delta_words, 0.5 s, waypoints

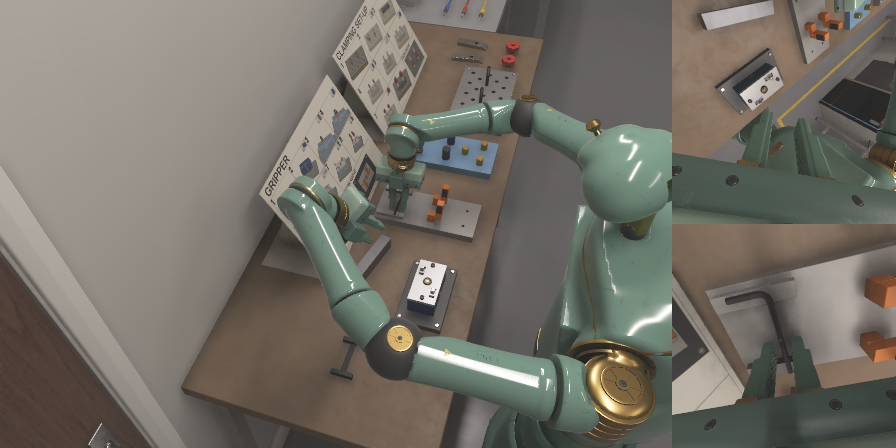R 70 1182 1066, -7 98 -16, 94 1 -33, 18. L 2 946 784, 54 78 32, 68 -62 39, 24. Base. Camera 1219, -5 76 65, 100 7 0

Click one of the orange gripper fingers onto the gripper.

R up 24 away 1 tipaway 0 L right 0 open 55 B500500500
